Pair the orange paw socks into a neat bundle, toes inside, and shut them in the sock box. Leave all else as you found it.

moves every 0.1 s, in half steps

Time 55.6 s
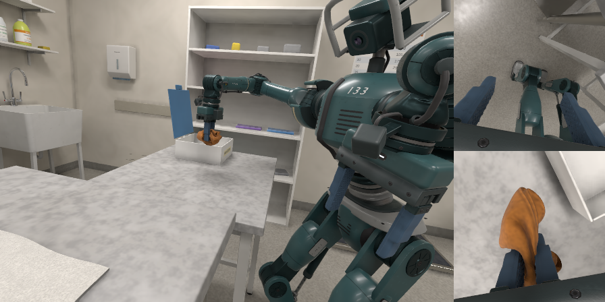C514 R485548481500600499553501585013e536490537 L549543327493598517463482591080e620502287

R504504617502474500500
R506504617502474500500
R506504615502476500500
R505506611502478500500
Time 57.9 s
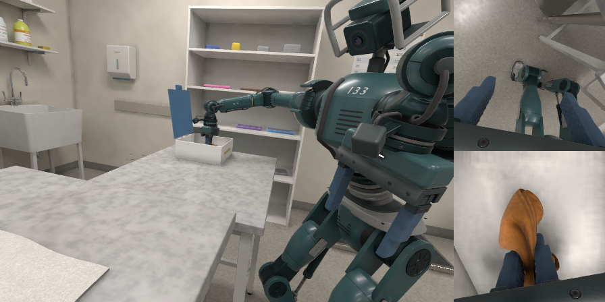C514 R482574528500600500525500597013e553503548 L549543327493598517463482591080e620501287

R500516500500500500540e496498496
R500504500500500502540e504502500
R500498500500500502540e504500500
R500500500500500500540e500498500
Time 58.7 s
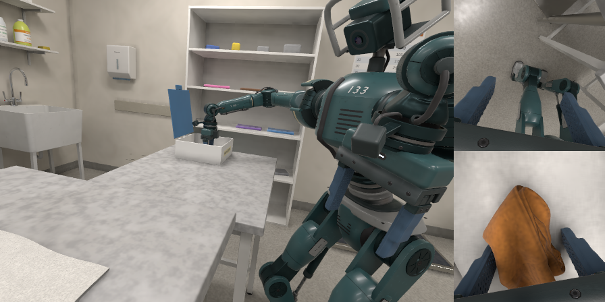C514 R482576528499600500525500597076e553502548 L549543327493598517463482591080e620501287

hold
hold
hold
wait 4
R500488500
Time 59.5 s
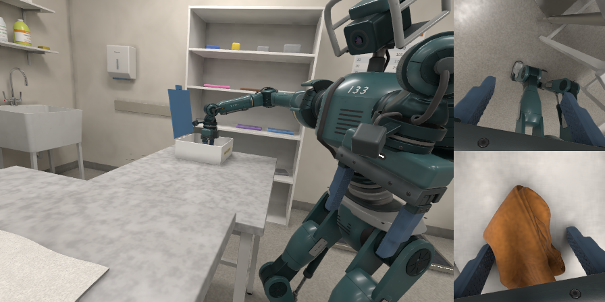C514 R482576528500600500525500597089e553502548 L549543327493598517463482591080e620501287

R500474500
R500452500
R498432500
R490416501501500506500
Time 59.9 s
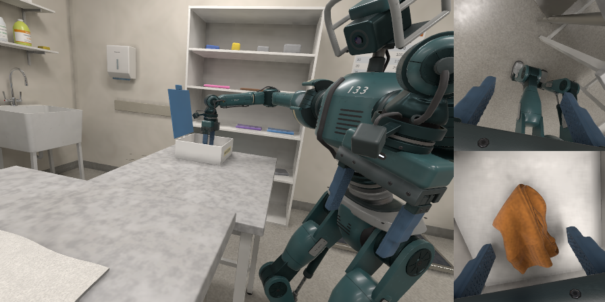C514 R481565528499600500525500597089e554502548 L549543327493598516463482591080e620501287

R479406504505500515500
R467400509508500523500
R459396512509500531500
R452394513511500535500
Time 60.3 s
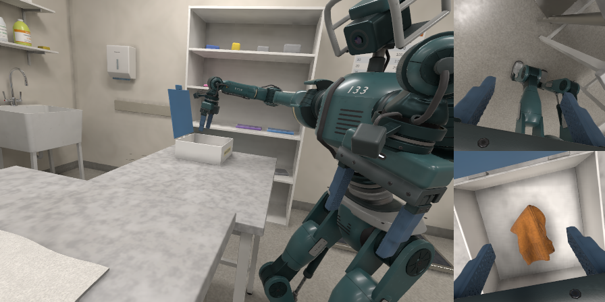C514 R474543530480598505525500597089e556501549 L549543327493598517463482591080e620501287

R450394515510500537500
R448394513509500535500
R450396513509500533500
R452398513509500529500
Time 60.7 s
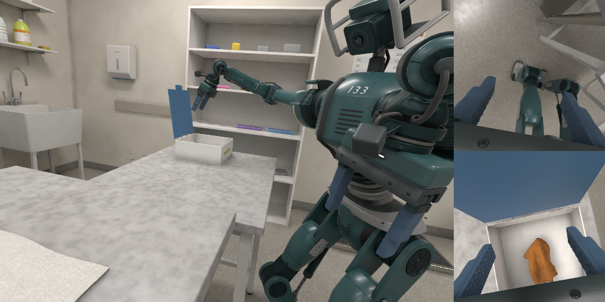C514 R463520533456589511525500597089e556499548 L549543327493598517463482591080e620501287

R454400513507502527500e485472490
R457402512506500525500
R459402512506500523500
R461412510506500521500
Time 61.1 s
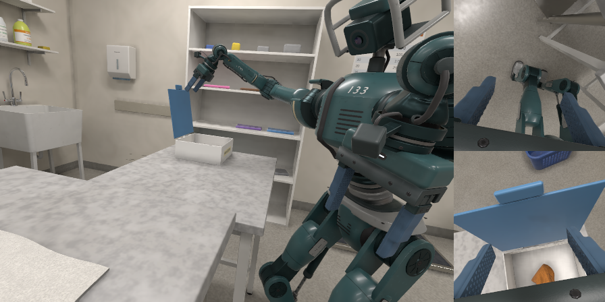C514 R454500535442580515525500597089e551492546 L549543327493598516463482591080e620501287

R465420509506500519500
R475440508505500515500
R483462504503502510500
R492482503501502506500
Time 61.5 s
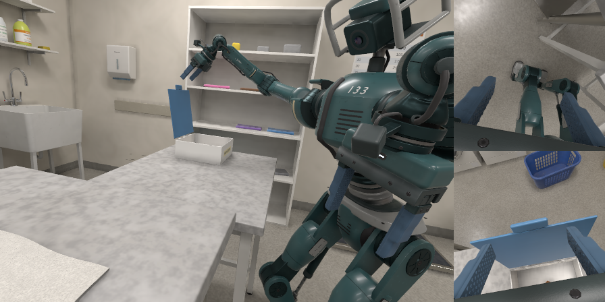C514 R450488536435574517526500597089e548488544 L549543327493598516463482591080e620501287

hold
hold
hold
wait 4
R489514505500500500497
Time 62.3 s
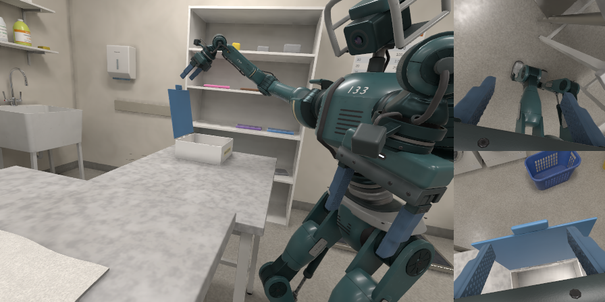C514 R450488536434573517526500597089e548488544 L549543327493598517463482591080e620501287

R475528508
R463540510500500500495
R459542510500500500493
R467536509
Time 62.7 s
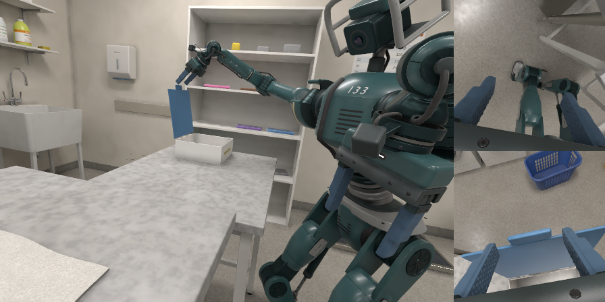C514 R443496538434574517526500597079e545489543 L549543327493598517463482591080e620501287

R479522506
R492510503
hold
hold
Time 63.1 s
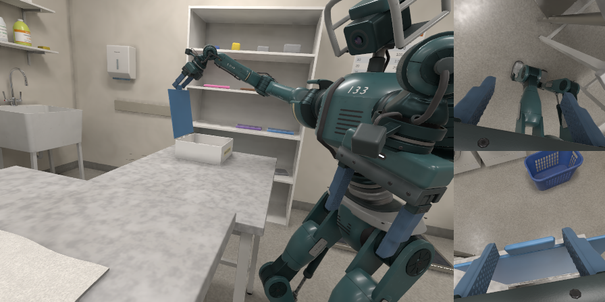C514 R440499539434573517526500597079e544489542 L549543327493598517463482591080e620501287

R500500500502500500479
hold
R500500500500500500500
Re504494500
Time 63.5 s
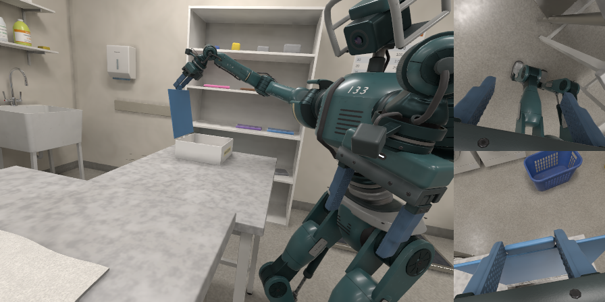C514 R440499539434573518526500597060e544489542 L549543327493598517463482591080e620501287

hold
hold
hold
hold
R519498494498502498500
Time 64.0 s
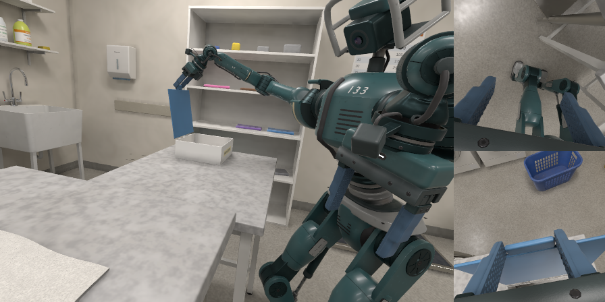C514 R440499539434573518526500597060e545488542 L549543327493598517463482591080e620501287

R539494488498502496500
R564496480497500494500
R581500476497500492500
R595508471497500488500
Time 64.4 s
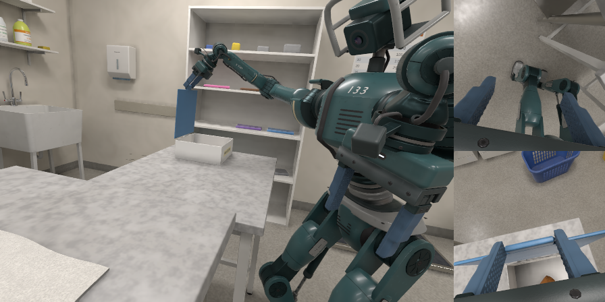C514 R455498535438576517527501596060e551492546 L549543327493598517463482591080e620501287

R602518468497500486500
R604530468497498486500
R604540468497498486500
R600552470495500485500
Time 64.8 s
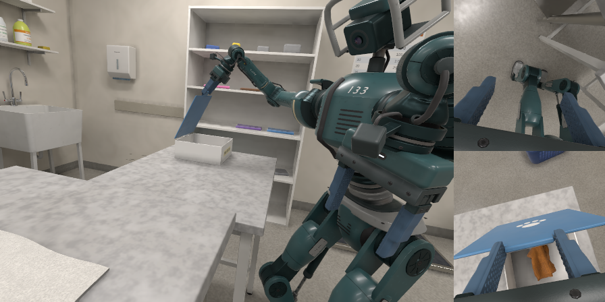C514 R477504529445582515527500596060e561500550 L549543327493598517463482591080e620502287

R595562471495500485500
R589572473497498486500e552558507
R581580474497498486500
R571586477495500485500
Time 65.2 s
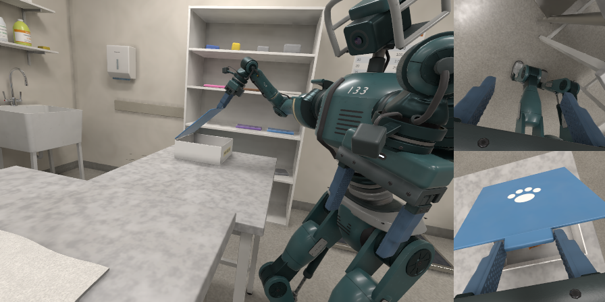C514 R495520524452587513527500596060e572512552 L549543327493598517463482591080e620502287

R564594482495500485500
R552596485497500486500e557546496
R541594488497500488500e549540491
R529584491497500490500e543528492
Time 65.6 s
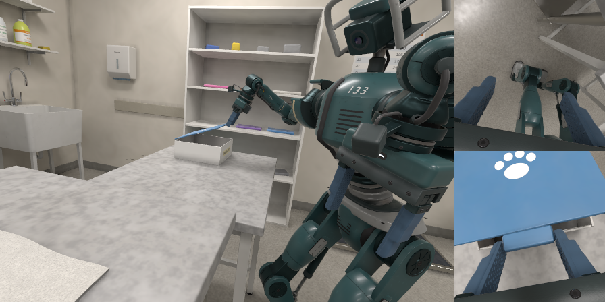C514 R505537521459590511527500596060e584522551 L549543327493598517463482591080e620502287

R523574492497500490500e533518493
R515558495499500492500e519510494
R508546497499500494500
R506532499498500496500
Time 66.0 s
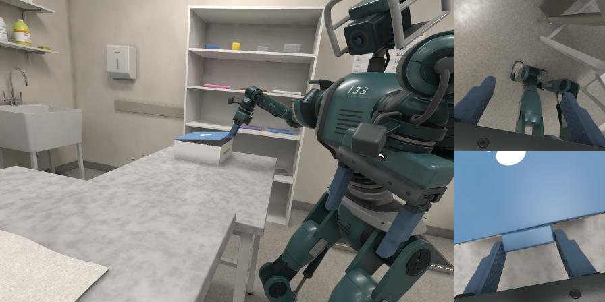C514 R508551520464593510527500596060e590525550 L549543327493598517463482591080e620502287

R504524498
R502518498500500496500
R502514500
R500510500
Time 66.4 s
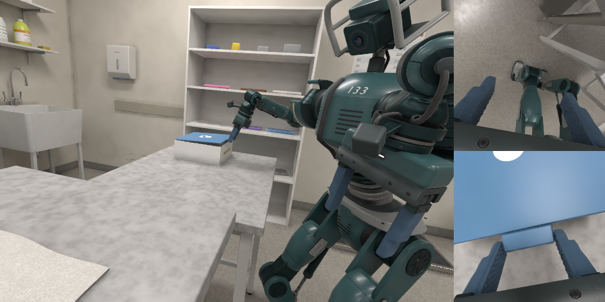C514 R509555520466593510527500596060e591524550 L549543327493598517463482591080e620502287

R500510500498500498500
R500510500
R500510500
R500508500
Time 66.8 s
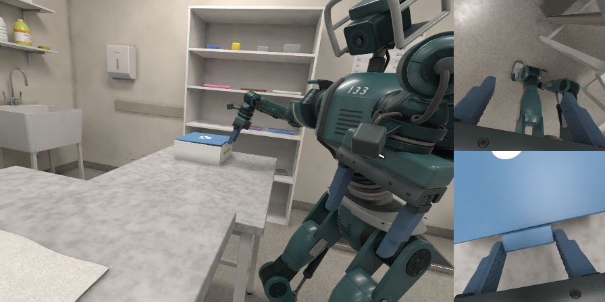C514 R509557520466594509527500596060e592524550 L549543327493598517463482591080e620502287

R500506500500500498512
R500504500
hold
hold
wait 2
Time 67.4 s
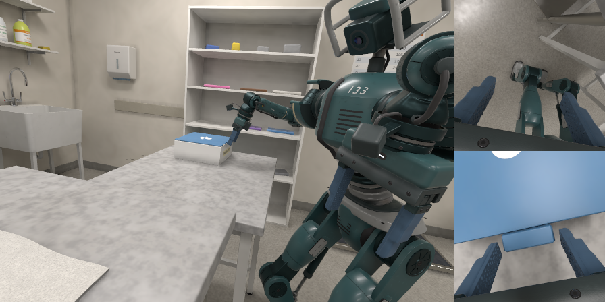C514 R509557520467594509527500596072e591524550 L549543327493598517463482591080e620502287

R500490500500500500503e500508500
R502476500500500500512
R502456500
R502438498498502496508
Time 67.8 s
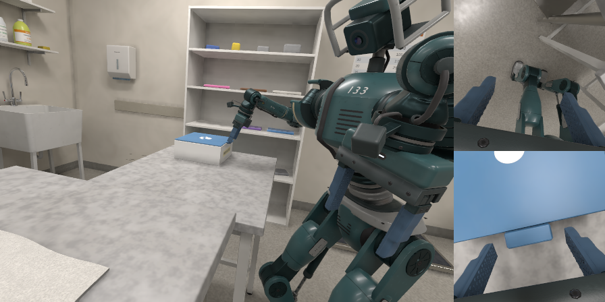C514 R509552520467594509527500596084e590524550 L549543327493598516463482591080e620502287

R502420500495508489500
R504410502494512483506e442450512
R504404500492514481500e442440512
R504408498492514479503e443440508
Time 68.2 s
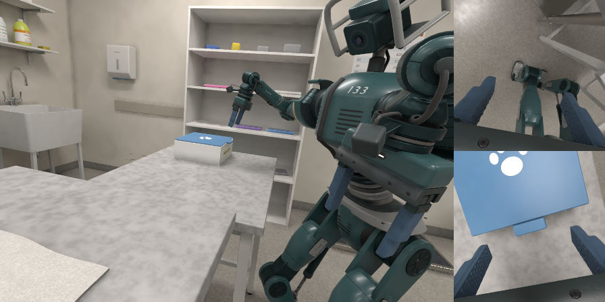C514 R510534520477597507534501594098e579515552 L549543327493598516463482591080e620502287

R502430498494512483500
R502454500495508489500
R502478502499504494500e488482501
hold
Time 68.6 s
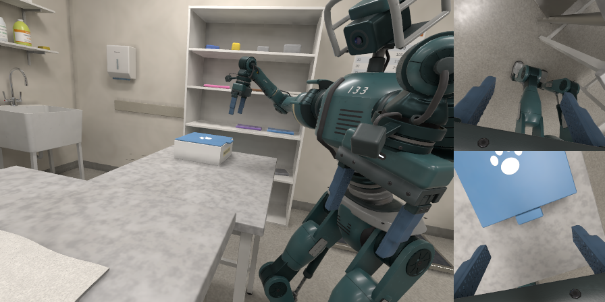C514 R510523520486599504540502592101e572508552 L549543327493598517463482591080e620501287

hold
hold
hold
hold
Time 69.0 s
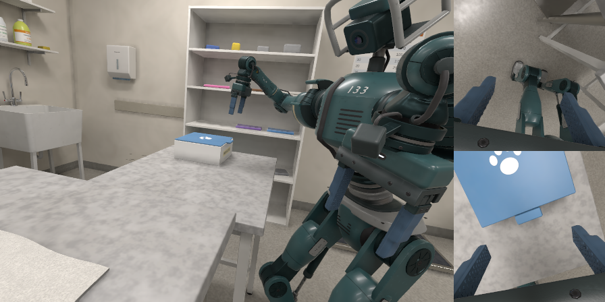C514 R510523520487599505540501592101e572507552 L549543327493598517463482591080e620501287

hold
hold
hold
hold
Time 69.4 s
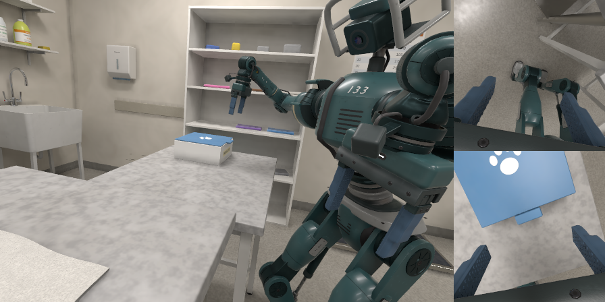C514 R510523520487599505540501592101e572507552 L549543327493598517463482591080e620501287

done
